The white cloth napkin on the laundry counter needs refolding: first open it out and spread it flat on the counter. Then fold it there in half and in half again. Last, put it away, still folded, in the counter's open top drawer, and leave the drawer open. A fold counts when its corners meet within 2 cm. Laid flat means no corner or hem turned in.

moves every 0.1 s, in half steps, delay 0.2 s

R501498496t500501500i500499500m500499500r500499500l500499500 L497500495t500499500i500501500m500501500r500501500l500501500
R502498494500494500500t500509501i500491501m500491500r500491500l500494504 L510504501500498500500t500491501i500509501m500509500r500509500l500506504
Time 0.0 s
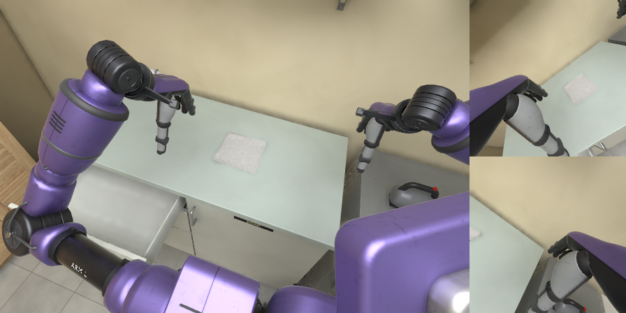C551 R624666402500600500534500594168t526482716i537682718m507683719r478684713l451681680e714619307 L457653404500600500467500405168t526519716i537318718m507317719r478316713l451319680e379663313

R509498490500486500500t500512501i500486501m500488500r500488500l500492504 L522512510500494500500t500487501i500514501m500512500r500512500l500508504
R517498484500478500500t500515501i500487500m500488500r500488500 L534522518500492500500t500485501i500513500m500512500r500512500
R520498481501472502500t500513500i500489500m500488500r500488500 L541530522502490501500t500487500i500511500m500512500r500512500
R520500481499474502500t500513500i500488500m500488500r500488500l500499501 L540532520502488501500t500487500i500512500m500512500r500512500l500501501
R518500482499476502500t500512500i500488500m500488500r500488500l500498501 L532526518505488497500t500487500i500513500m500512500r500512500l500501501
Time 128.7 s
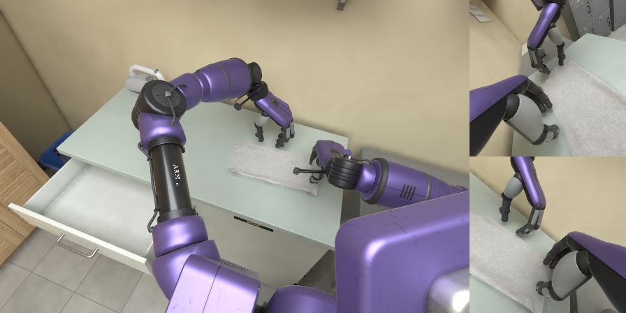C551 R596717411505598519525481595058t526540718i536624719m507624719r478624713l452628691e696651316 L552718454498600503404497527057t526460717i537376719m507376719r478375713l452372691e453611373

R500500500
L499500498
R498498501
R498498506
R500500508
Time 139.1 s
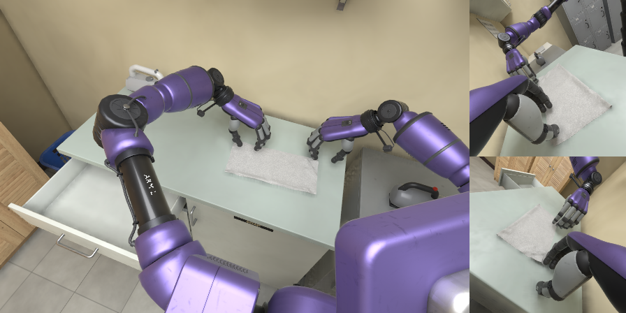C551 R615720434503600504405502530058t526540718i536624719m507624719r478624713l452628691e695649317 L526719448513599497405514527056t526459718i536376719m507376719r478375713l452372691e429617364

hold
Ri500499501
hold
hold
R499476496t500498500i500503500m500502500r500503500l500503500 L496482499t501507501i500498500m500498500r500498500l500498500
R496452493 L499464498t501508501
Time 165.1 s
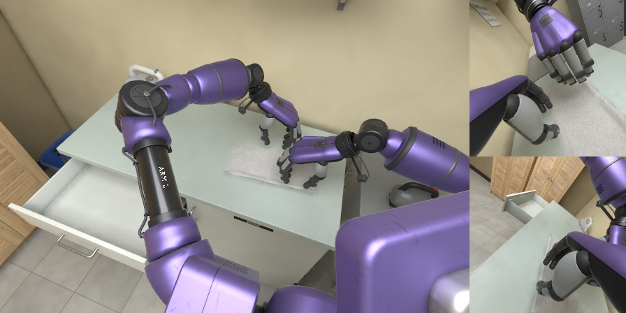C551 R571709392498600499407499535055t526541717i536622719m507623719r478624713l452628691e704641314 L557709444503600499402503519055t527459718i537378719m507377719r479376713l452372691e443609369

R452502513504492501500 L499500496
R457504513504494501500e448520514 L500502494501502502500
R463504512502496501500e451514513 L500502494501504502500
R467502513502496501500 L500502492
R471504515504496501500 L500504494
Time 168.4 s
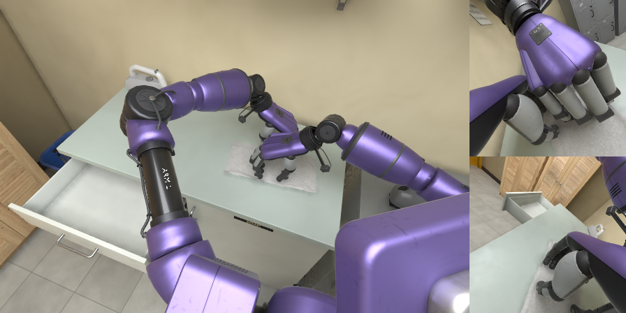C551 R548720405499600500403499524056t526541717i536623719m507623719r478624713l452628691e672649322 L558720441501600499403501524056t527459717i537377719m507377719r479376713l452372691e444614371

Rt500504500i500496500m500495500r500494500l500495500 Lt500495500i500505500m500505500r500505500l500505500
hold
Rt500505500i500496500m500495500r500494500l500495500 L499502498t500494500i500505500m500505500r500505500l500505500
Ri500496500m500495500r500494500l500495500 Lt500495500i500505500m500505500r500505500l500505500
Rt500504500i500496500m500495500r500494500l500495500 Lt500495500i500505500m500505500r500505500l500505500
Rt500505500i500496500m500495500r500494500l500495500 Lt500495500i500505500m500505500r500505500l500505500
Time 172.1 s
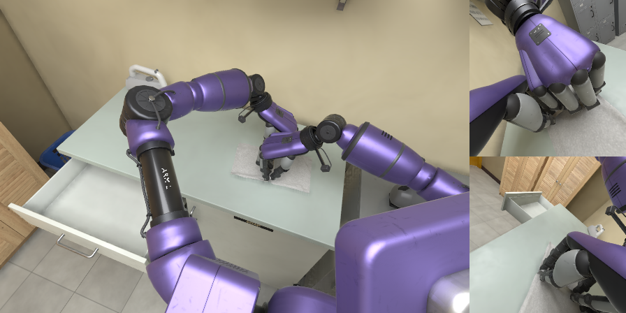C551 R549720406498600500403498524000t526570719i538593721m507588720r478588713l451591691e673649322 L558720441502600499403502524000t526430718i537408721m507412719r479412713l451408691e444614371

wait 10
L498494499
L499488498
L499488498
hold
hold
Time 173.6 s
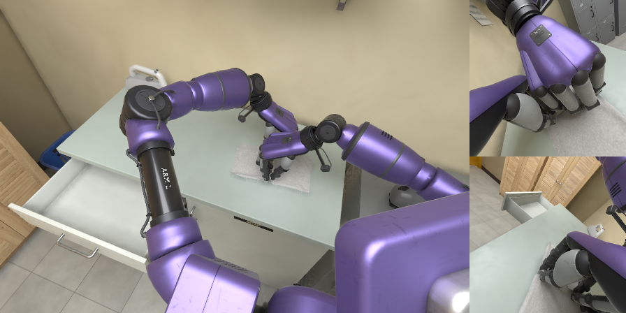C551 R549720406498600500403498524000t526571719i538593721m507588720r478588713l451591691e673649322 L558719441501600499403502524000t526430718i537408721m507412719r479412713l451408691e444614370

hold
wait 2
Lt503475491i498516494m500503498r499498500l500499500
Lt502489495i499501498m500495499r499491500l500492500
Lt501506498i499492498m500486500r500484500l500488500
Lt500513500i500488500m500485501r500485500l501492499
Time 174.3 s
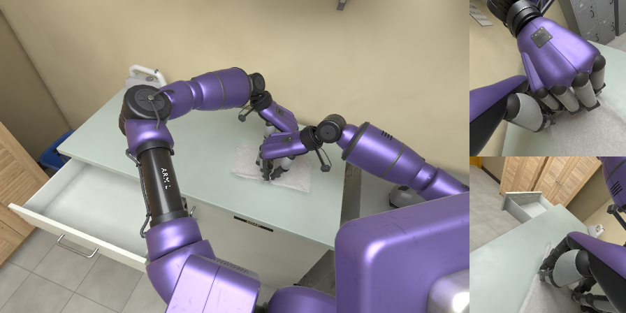C551 R549720406498600500403498524000t526571719i538593721m507588720r478588713l451591691e673649322 L558718441501600499403502524000t526430718i537408721m507412719r478412713l451408691e444613370

Lt500516502i500487500m500488502l500490500
Lt500508502i500494500m500495501l500493500
Lt500502500i500500499
Lt500499500
hold
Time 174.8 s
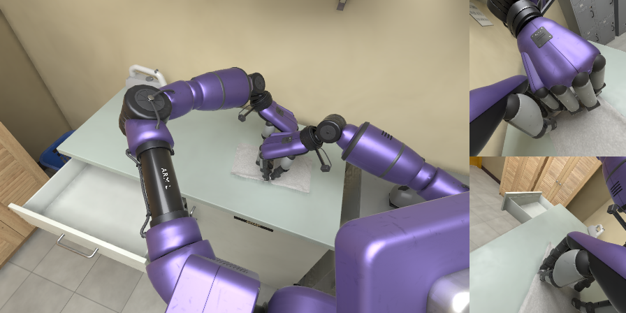C551 R549720406498600500403498524000t526571719i538593721m507588720r478588713l451591691e673649322 L558718441502600499403502524022t526442718i537393720m507395720r478394713l452392691e444613370

L501498498
L503498497
hold
L501498496e533508516
hold
L501500498
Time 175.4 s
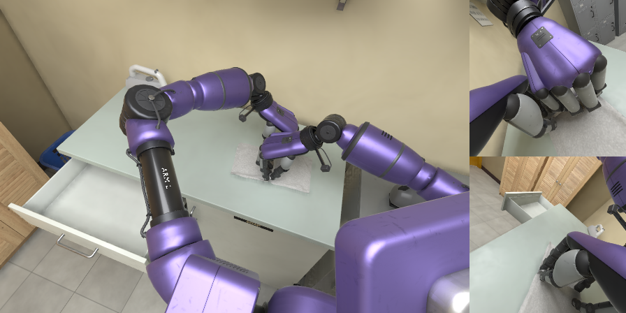C551 R549720406498600500403498524000t526571719i538593721m507588720r478588713l451591691e673649322 L558718440501600499403502524021t526442718i537395720m507395720r478394713l452391691e444613370

L499506498
L498508499
L498508499
L499504498
hold
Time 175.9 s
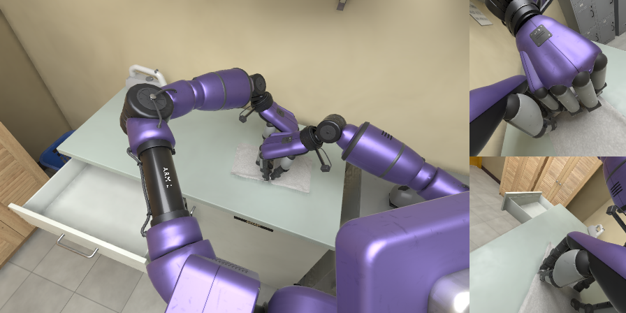C551 R548720406498600500403498524000t526571719i538593721m507588720r478588713l451591691e673649322 L558720440501600499403501524021t526442718i537395720m507395720r478394713l452391691e445613371

hold
Lt501500500
Lt501494500i500505500m500506500r500506500l500505500
hold
Lt500494500i500506500m500506500r500506500l500505500
Lt500494500i500506500m500506500r500506500l500505500
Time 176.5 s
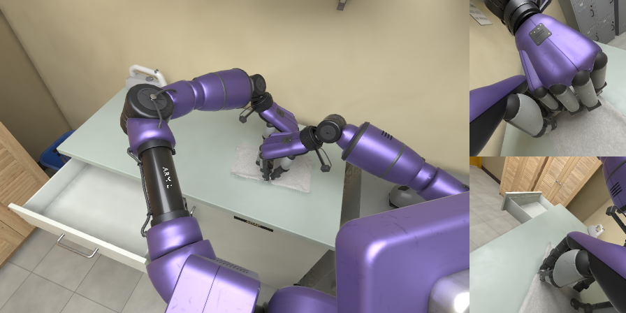C551 R548720406498600500403498524000t526571719i538593721m507588720r478588713l451591691e673649322 L558720441501600500403501524015t526439718i537397720m507398720r478398713l451393691e445613371

Lt500494500i500506500m500506500r500506500l500505500
Lt500494499i500506499m500506499r500506500l501505500
Lt500493499i500506499m500506499r500506500l501505500
Li500505500m500506500r500506500l500505500
Lt500494500i500505500l500505500
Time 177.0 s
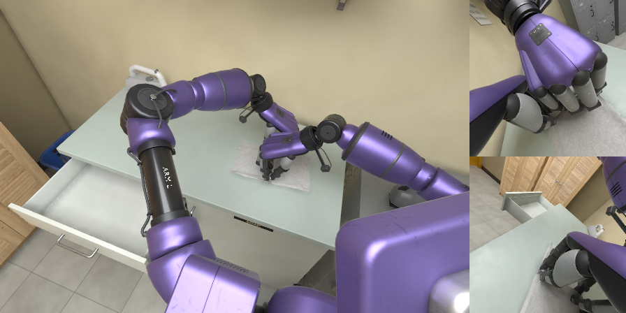C551 R548720406498600500403498524000t526571719i538593721m507588720r478588713l451591691e673649322 L558720440501600499403501524000t526432718i537406719m507407719r478407713l452401691e445613371

Lt500497499i500504499m500501499l500504500
Lt501486496i499508497m500504498
Lt502476492i498514495m501507497
Lt503469489i498517494m501509497
Lm501508496
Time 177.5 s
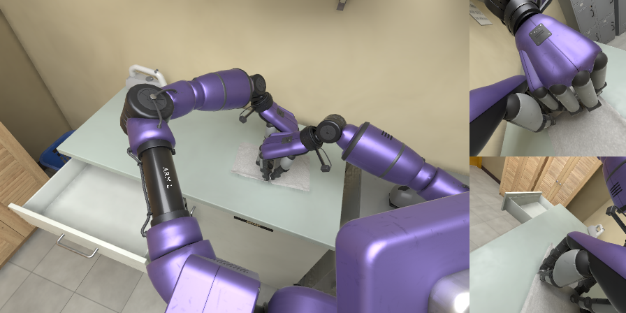C551 R548720406498600500403498524000t526571719i538593721m507588720r478588713l451591691e673649322 L558720440501600499403501524000t526431719i537407720m507411720r478412713l452408691e445613371

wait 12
R499482496 L499482498
R499458496 L499458498
R502434494500500500500e487472502 L501434496
R505424491e486446504 L504422493
R507422491501500498500e489444501 L507422491501500498500
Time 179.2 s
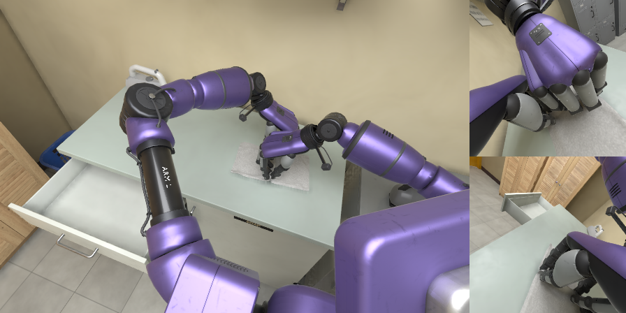C551 R548716406498600500403498524000t526571719i538593721m507588720r478588713l451591691e673647322 L558717441501600499403502524000t526430719i537407721m507411720r478412713l452408691e444611370

R509426490499500498500e490460499 L509426490
R515428485499500498500 L515428485499500498500
R523432479499500496500 L523432477
R531436473499500496500 L531438473499500498500
R538444469497500495500 L538442469499500498500
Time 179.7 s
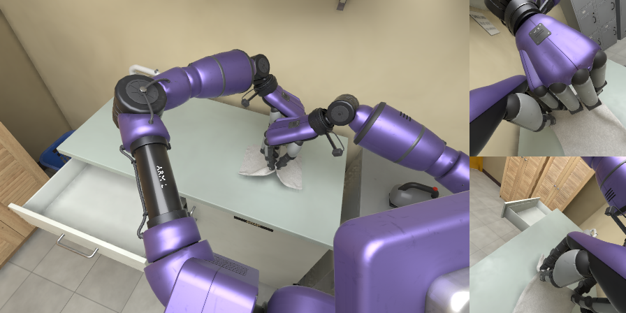C551 R551697403500600500403500524000t526571719i538593721m507588720r478588713l451591691e675631321 L561696439504600500403504524000t526430719i537407721m507411720r478412713l452408691e443604367

R545450467495500495500e525480493 L545450467497500495500e537502517
R549454466495500495500e528468489 L550454464e542490514
R554460465495500495500e532470488 L550462464497500495500e546490515
R558466465495498495500e534484489 L556466464500500494500e543498517
R562478464495500495500 L560476463500500494500e538524526
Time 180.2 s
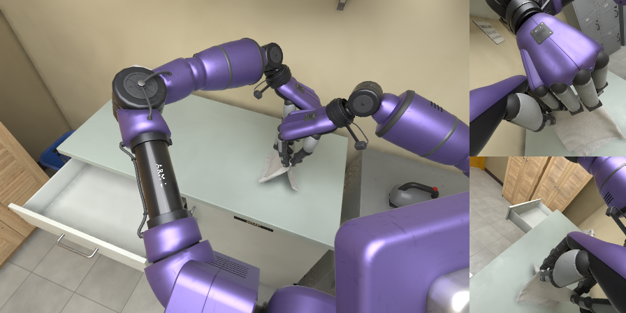C551 R562682396503600500403503525000t526571719i538593721m507588720r478588713l451591691e686620317 L572682431506600498403506524000t526430719i537407721m507411720r478412713l452408691e445597365

R566486467496500493500 L562484466498500493500e539534530
R566490467494500492500 L564488466498500493500
R564490466 L564488464498500491500
R561490470495498495500 L560490465
R553492474496498493500e523508492 L551492473500500494500
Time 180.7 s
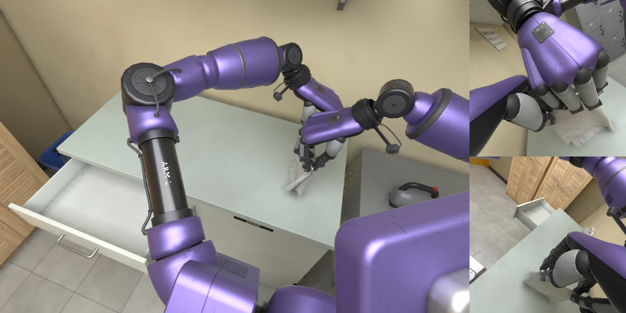C551 R578676386507600500403507525000t526571719i538593721m507588720r478588713l451591691e702614311 L588676421510599497403511523000t526430719i537407721m507411720r478412713l452408691e451595367

R541494479e514506496 L541492479500500494500
R532496482495500495500e506508500 L530496482500500494500
R518498488 L516496488
hold
R498500499497500497500
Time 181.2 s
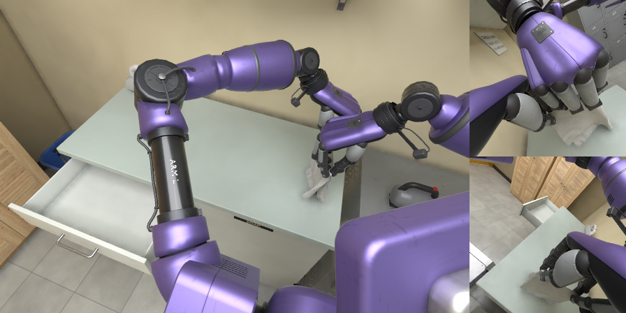C551 R592674379510599499404510524000t526571719i538593721m507588720r478588713l451591691e712612306 L602674415513599496404514524000t526430719i537407721m507411720r478412713l452408691e457594368

hold
hold
R501498496
hold
hold
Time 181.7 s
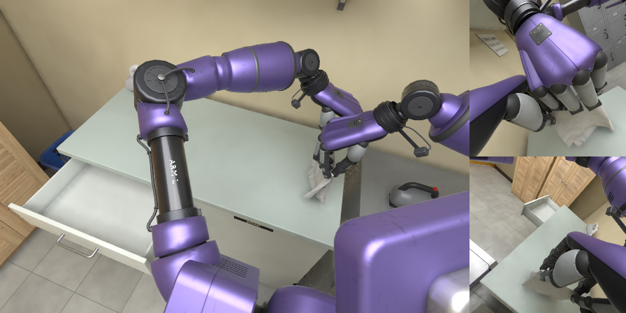C551 R593674379512599497404512524000t526571719i538593721m507588720r478588713l451591691e712612306 L603674414515599496404515524000t526430719i537407721m507411720r478412713l452408691e457595368

hold
hold
hold
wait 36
R482506489 L482506489
R464514481 L464514481
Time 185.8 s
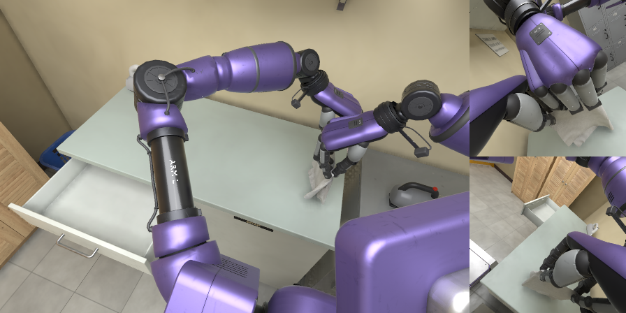C551 R593674379512599497404512524000t526571719i538593721m507588720r478588713l451591691e712612306 L603674414515599496404515524000t526430719i537407721m507411720r478412713l452408691e457595368

R447522481 L447522481501500498500
R441524489501500498500e454514524 L441524489
R441528504501500496500e442514527 L440528506499500498500
R441528516501500498500e435522531 L443528519497500497500
R443532523501500498500 L443532525495502496500
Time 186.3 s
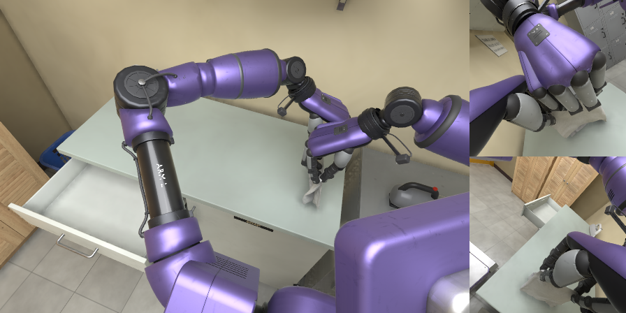C551 R582680376513599496404514524000t526571719i538593721m507588720r478588713l451591691e706612309 L592679412516599497404516524000t526430719i537407721m507411720r478412713l452408691e446597366

R445536524501500498500 L445536526497502497500
R450540523502500499500 L449544525496500499500
R452542522503500497500 L452546524498500499500
R454546522e443532519 L454548522499500498500
R454550522504500499500 L454548522
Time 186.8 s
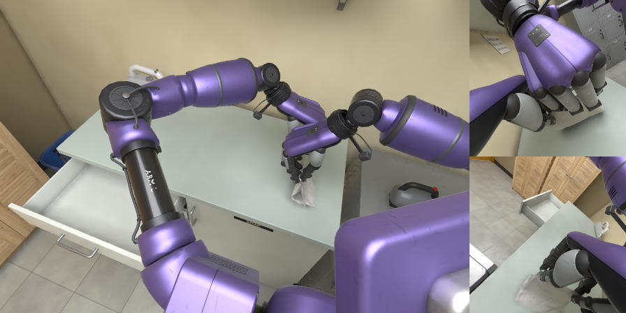C551 R568690383517598494404518523000t526571719i538593721m507588720r478588713l451591691e688616316 L578690419520598495405521524000t526430719i537407721m507411720r478412713l452408691e435608365

R456548523504500499500 L454548524499500498500
R457548521503502497500 L456546523499500498500e511530513
R457548521 L455548520e517516513
R453548520504500499500 L454546522500498500500e521510514
R454544522 L452546522500500500500e521512514
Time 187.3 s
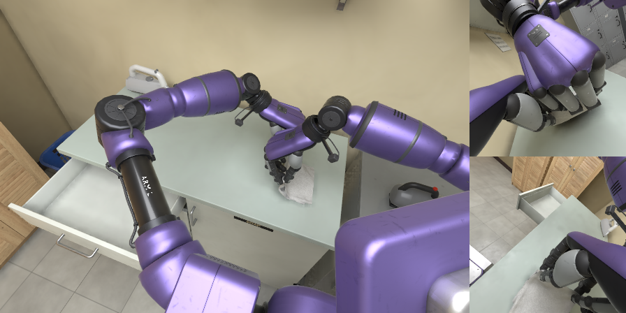C551 R556703390521598492405522523000t526571719i538593721m507588720r478588713l451591691e671622320 L566703425524597494406525523000t526430719i537407721m507411720r478412713l452408691e429618364

R452542522504500499500 L452540524500500500500e526510518
R455536520 L454536522e530506519
R460528518 L461530520e530508519
R469520514 L469522514e532506520
R476516510 L476514510e532506520
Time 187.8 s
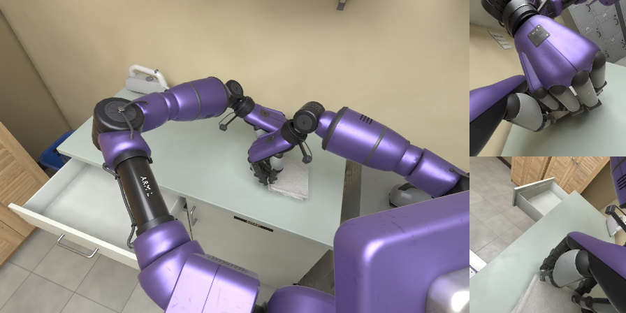C551 R543715397523597492406524523000t526571719i538593721m507588720r478588713l451591691e652630322 L553715432526596493407527523000t526430719i537407721m507411720r478412713l452408691e427619363

R488508505 L486506504e533508522
Le533508522
L501498496
hold
hold
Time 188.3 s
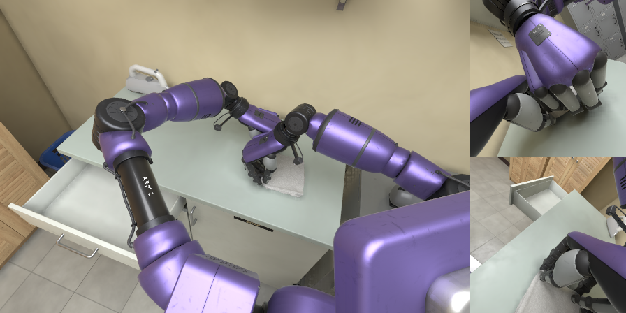C551 R539718399522597493406523523000t526571719i538593721m507588720r478588713l451591691e645633322 L549718435525597493406526523000t526430719i537407721m507411720r478412713l452408691e427619363

hold
R499498496
hold
hold
hold
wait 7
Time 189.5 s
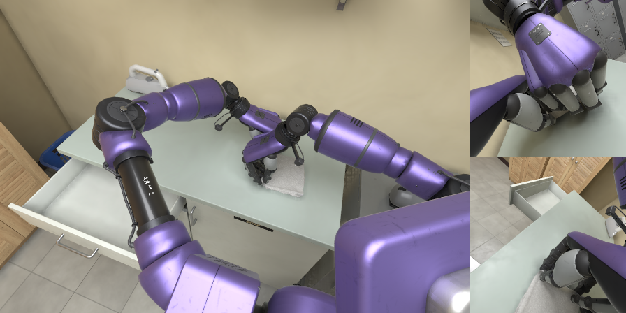C551 R539718399522597494405523523000t526571719i538593721m507588720r478588713l451591691e647633322 L549718435525597494406525523000t526430719i537407721m507411720r478412713l452408691e427619364

hold
hold
hold
hold
hold
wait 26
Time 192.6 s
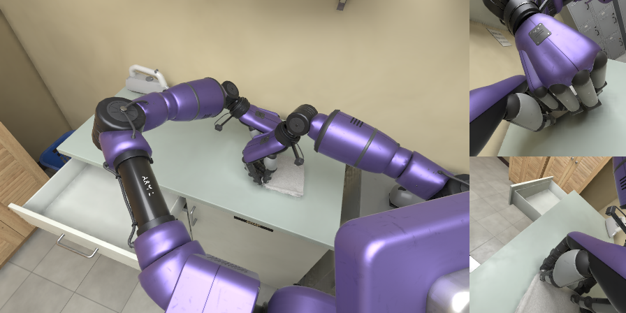C551 R539718399522597494405523523000t526571719i538593721m507588720r478588713l451591691e647633322 L549718435525597494406525523000t526430719i537407721m507411720r478412713l452408691e427619364

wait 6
R496476491501500502500 L496476493501500502500
R492454485502500507500 L492452485502500507500
R489432480503500511500 L489430480503500511500
R488424476502500513500e525486499 L488422476502500513500e525450501
R485424479502500515500 L483422479504500516500e526440497
R481426480502500515500 L477424479504502516500e529446500
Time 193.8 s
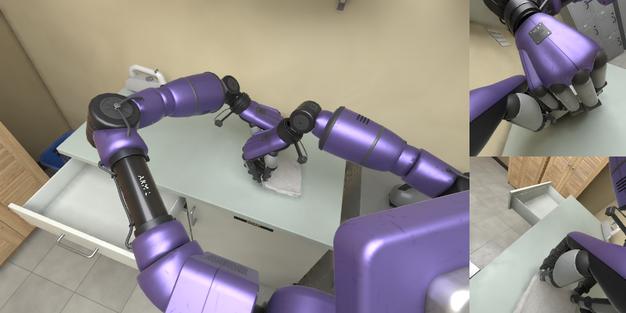C551 R537710397517598496405518524000t526571719i538593721m507588720r478588713l451591691e651629322 L548710432521598495405521523000t526430719i537407721m507411720r478412713l452408691e425613361

R474426480501500517500 L474422480501502517500e532448499
R472426482501500517500 L470424481501502519500
R468428487503500518500 L469426485503502520500
R466434488503500518500e506508502 L465432490503502520500e529476508
R467444493501500517500e502494499 L464438494503500520500e530484513
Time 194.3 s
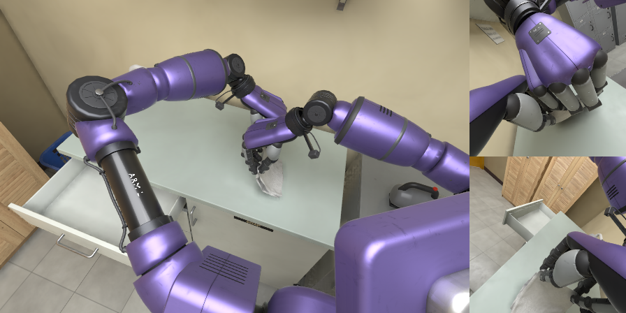C551 R531690393503600500403503524000t526571719i538593721m507588720r478588713l451591691e660622321 L541690428507600499403507523000t526430719i537407721m507411720r478412713l452408691e424597354

R468452495501500517500e498490499 L466450496501500519500
R476462497501500513500 L474460497500502515500
R482470497501500511500 L481468494501502511500
R488484497 L488480497
R495494496
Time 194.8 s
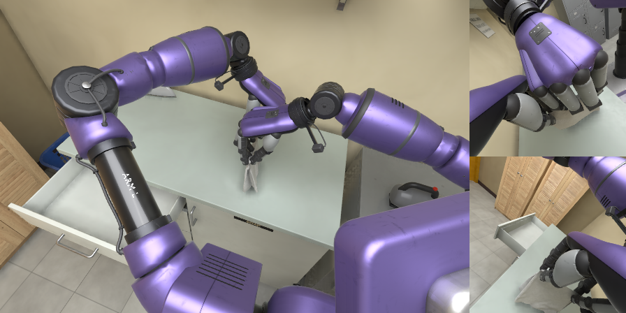C551 R521675392489599503403489524000t526571719i538593721m507588720r478588713l451591691e662616320 L531676427493600502403493523000t526430719i537407721m507411720r478412713l452408691e424589349

L499498498499500504500
hold
R501498496
hold
hold
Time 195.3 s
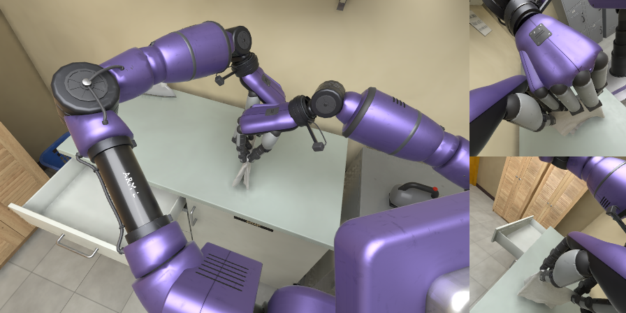C551 R520674392487599503404486524000t526571719i538593721m507588720r478588713l451591691e662617320 L530673427490599503403489524000t526430719i537407721m507411720r478412713l452408691e425587349

hold
R517508492501502502500 L514508494
R532518488 L532518488501500502500
R548528485501500504500 L548530485501500504500e548516543
R554532484500498506500 L555532482503500505500e549522545
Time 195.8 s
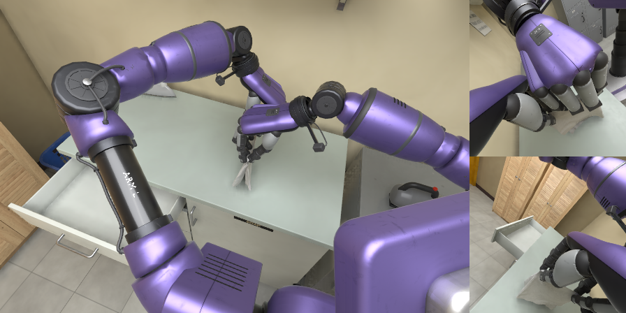C551 R521674392486599503404486524000t526571719i538593721m507588720r478588713l451591691e664617320 L531674427490599502403489524000t526430719i537407721m507411720r478412713l452408691e426587349

R552538486 L551538483503500505500
R551542483497498503500e554550499 L549538483
R550542485497500503500e551550498 L548540485502502501500e536514527
R549544487498500501500e547556497 L548542487502500501500e554514538
R548546487498498501500e543558496 L548544485502500501500e560512538
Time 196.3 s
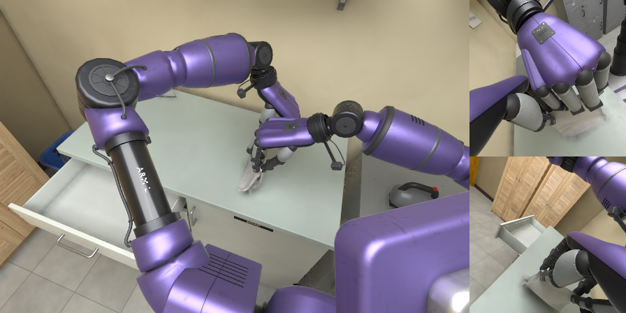C551 R534684388481598506405481524000t526571719i538593721m507588720r478588713l451591691e683623319 L544684423484599503404484523000t526430719i537407721m507411720r478412713l452408691e434587355

R548546487498498501500 L548544485502500501500
R548546487498500501500 L546544484502500501500
R548542487498500501500 L548542487502500501500e551536542
R548544487499500502500 L548544487504500501500e542546541
R547544488 L548546487
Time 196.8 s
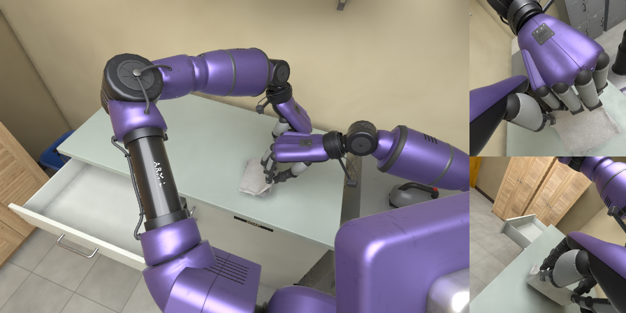C551 R547696384478597506406477524000t526571719i538593721m507588720r478588713l451591691e699633315 L557696420480598503405480523000t526430719i537407721m507411720r478412713l452408691e445587360

R548546487498498501500 L548544485502502499500
R548544487498498501500 L548540485502502499500
R550542485e534550483 L548538485502500499500
R550538485498500499500e535544481 L548536485502500499500
R546530486e530540484 L546530486e544548534
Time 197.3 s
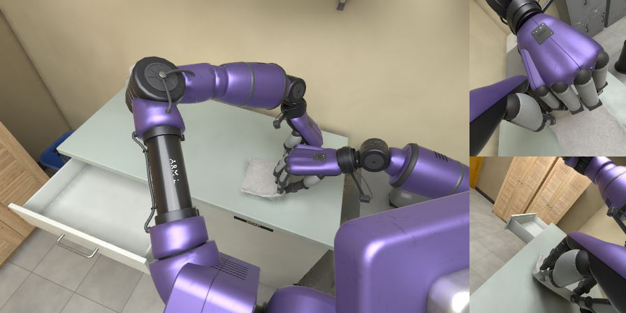C551 R560709381475596507406474523000t526571719i538593721m507588720r478588713l451591691e713644310 L570709416477597504406477524000t526430719i537407721m507411720r478412713l452408691e456592367

R541526487e523538486 L543524487e527568535
R531518492e513532489 L532518490e521564529
R523514492e505530495 L521512491e516558525
R512504495e496522501 L512504495e512544518
Le511532513
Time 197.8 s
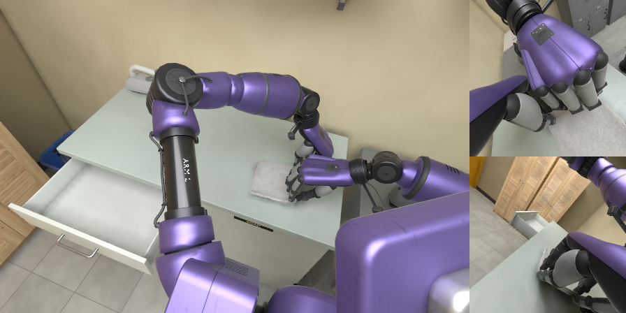C551 R572717378474596507407473524000t526571719i538593721m507588720r478588713l451591691e723649303 L581717413476597505406476524000t526430719i537407721m507411720r478412713l452408691e464599372

L499498498
hold
hold
hold
hold
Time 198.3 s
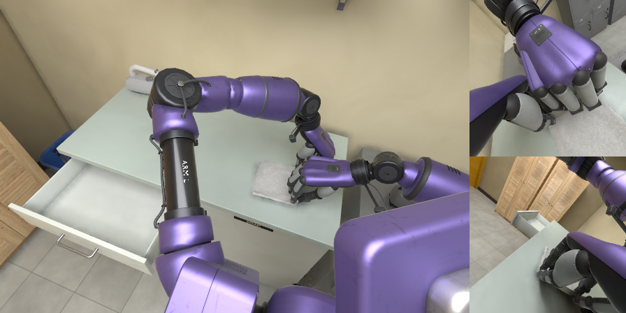C551 R573718378475597506406474523000t526571719i538593721m507588720r478588713l451591691e724650303 L583718413478597505406477524000t526430719i537407721m507411720r478412713l452408691e463602373

hold
hold
hold
hold
hold
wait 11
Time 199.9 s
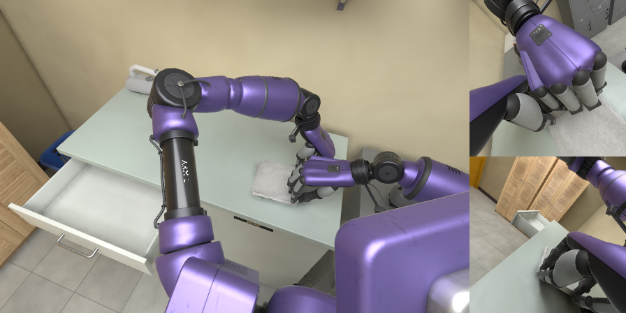C551 R573718378475597506406474523000t526571719i538593721m507588720r478588713l451591691e724649303 L583718413478597505405477524000t526430719i537407721m507411720r478412713l452408691e463602373

hold
hold
hold
hold
hold
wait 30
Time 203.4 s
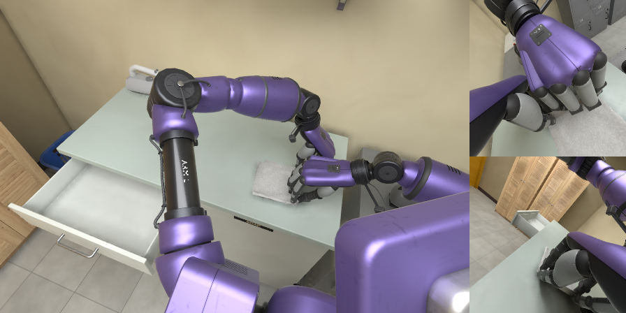C551 R573718378475597506406474523000t526571719i538593721m507588720r478588713l451591691e724649303 L583718413478597505405477524000t526430719i537407721m507411720r478412713l452408691e463602373

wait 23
R503498497t503527490i498484494m500493497r500501500l500501500 L501496496t503472490i498516494m500507497r500499500l500499500
R505498495501500498500t502511495i498497497m500505499r499511501l499511501 L505496497501500498500t501488495i499503497m500495499r500489501l498490501
R505496495499500496500t500487498i499515499m500525502r499526502l499524501 L507496496t500513499i500485499m500476502r500478501l499484501
R504496495t500476499i499517498m500530500r500531502l500528500 L505496495499500498500t501520500i499482498m501471500r501474500l501479500
R504496495t500470501i500524500r501519499 L505496495t500528501i500476500m500478500r501483499l501484499
R507496496499500498500t500482501i500515500m500510499r501508498l501510499 L505496497501498496500m500490499r500488499l502488499
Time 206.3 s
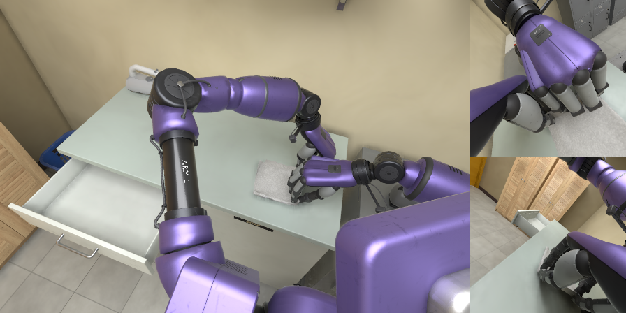C551 R574718377476597506406475523000t526572716i537597719m507597719r477601714l451603692e724648303 L584718413479598505405478524000t526429717i537404719m507403720r478401714l450398692e463602373

R507494498499500496500t500494501 L505496495501498496500l500490500
R505496497 L505494497t500502500l500493500
R504498495t500501500 L505496495499500498500
R505498495499500496500 L505496495
R505494497 L505496495499500498500
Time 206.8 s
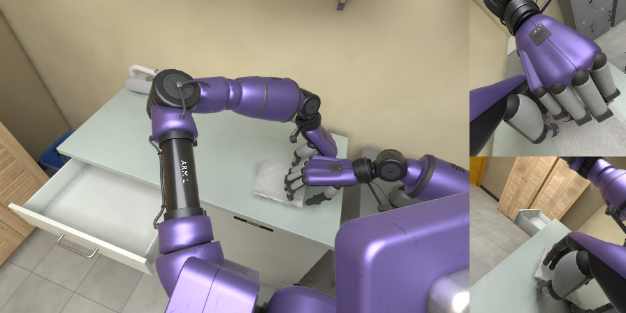C551 R576717377478597505405477523051t526543718i537620719m507620720r478621713l452624691e725647303 L586717412481598505405481523050t526457718i537380720m507380720r478379713l452377691e463603373

R504494495 L505494497
R505496495501500496500 L505496497501500496500
R509496496499500496500 L508496494501500496500
R516494494498500493500 L515496492498500493500
R526494489497500489500e498488501 L528494489497500489500
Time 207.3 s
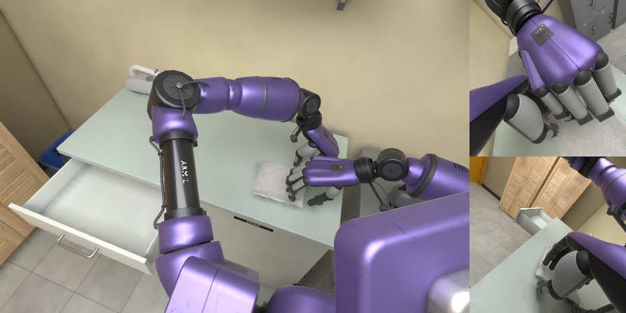C551 R578717376481598505405480524050t526544718i537620719m507620720r478621713l452624691e725645303 L588716412484599504404483523050t526456718i537380720m507380720r478379713l452375691e462604374

R534492489498500487500e498478501 L534492489498500487500
R532486488498500485500 L532486488498500485500
R517474490496500484500 L517474492496500484500
R501460496496500484500 L501462496496500484500
R492452500496500484500 L491454502496500484500
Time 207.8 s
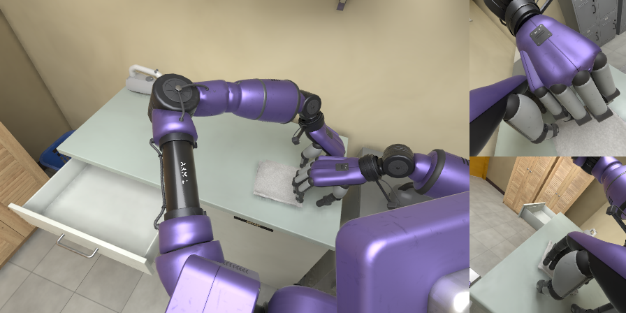C551 R586715374490599503404489524050t526544718i537620719m507620720r478621713l452624691e726637302 L596715409493600502403493524050t526456718i537380720m507380720r478379713l452375691e462607374

R488454499496500484500 L490456499496500486500
R492470500 L492474498
Re485500508 L497492497499498498500
hold
R501498498 L501498498
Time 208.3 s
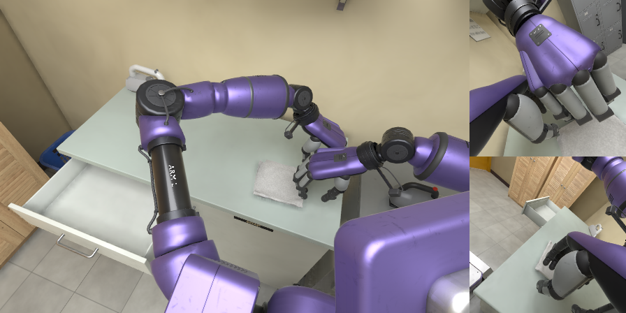C551 R586705374502600499403502525050t526544718i537620719m507620720r478621713l452624691e719626305 L596705409505600499403505524050t526456718i537380720m507380720r478379713l452375691e453611373

R502500494 L494498498
R516498488501502502500 L477496506501500502500
R535498481501506504500 L454494514501500504500
R548498476503510505500 L436490521500500506500
R554498478502512507500e558520465 L424490526500500506500
